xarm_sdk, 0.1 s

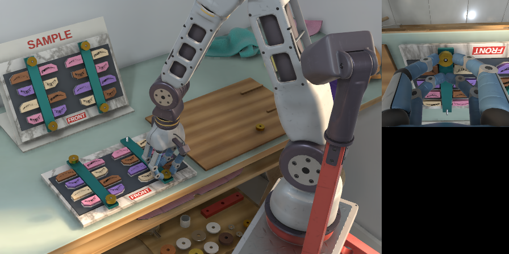R 663 -1 45, 6 -3 -100, 43 90 0, 19, tips 19 -16 146, 18 19 146, -18 6 143, -18 -7 143. Base. Camera 94 1056 1051, 34 -73 -59, -89 -46 5
arm.set_servo_cartesian([662.7, -1.3, 45.3, -180.0, 4.1, 154.7])
arm.set_gripper_position(129)
arm.move_thumb(19.0, -16.4, 146.4)
arm.move_index(18.4, 18.7, 146.4)
arm.move_middle(-18.4, 5.9, 142.8)
arm.move_ring(-18.4, -6.8, 142.9)
base.move(0.0, 0.0, 0.0)

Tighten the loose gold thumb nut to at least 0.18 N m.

arm.set_servo_cartesian([659.6, -7.4, 45.4, -180.0, 4.1, 126.7])
arm.set_gripper_position(27)
arm.move_thumb(18.7, -7.5, 143.3)
arm.move_index(18.4, 3.3, 141.2)
arm.move_middle(-18.4, 2.1, 140.9)
arm.move_ring(-18.4, -3.0, 141.4)
